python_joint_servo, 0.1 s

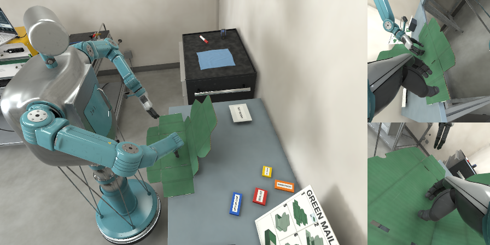R joints 71 19 -110 71 114 -29 -62, 439 -19 17, 7 1 -100, -6 100 0, 41, tips 15 17 124, 21 71 125, 5 74 125. L joints 14 70 -59 131 18 -34 3, 314 227 74, 35 15 -93, -40 92 -1, 40, tips 15 -20 125, 21 -74 126, 4 -74 126. Torso joints 434. Base. Camera 542 -791 988, -5 71 -70, 100 -3 -9
right.servo_j([1.235, 0.325, -1.928, 1.234, 1.983, -0.510, -1.091])
right.gripper.move(0.041)
right.move_thumb(0.015, 0.017, 0.124)
right.move_index(0.021, 0.071, 0.125)
right.move_middle(0.005, 0.074, 0.125)
left.servo_j([0.243, 1.228, -1.022, 2.282, 0.307, -0.597, 0.056])
left.gripper.move(0.040)
left.move_thumb(0.015, -0.020, 0.125)
left.move_index(0.021, -0.074, 0.126)
left.move_middle(0.004, -0.074, 0.126)
torso.move(0.434)
base.move(0.000, 0.000, 0.000)

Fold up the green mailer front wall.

right.servo_j([1.202, 0.318, -1.919, 1.200, 1.989, -0.509, -1.130])
right.gripper.move(0.039)
right.move_thumb(0.015, 0.020, 0.125)
right.move_index(0.021, 0.076, 0.126)
right.move_middle(0.004, 0.075, 0.125)
left.servo_j([0.090, 1.124, -1.070, 2.325, -0.024, -0.604, -0.015])
left.move_thumb(0.015, -0.019, 0.125)
left.move_index(0.021, -0.075, 0.126)
left.move_middle(0.004, -0.075, 0.126)
torso.move(0.433)
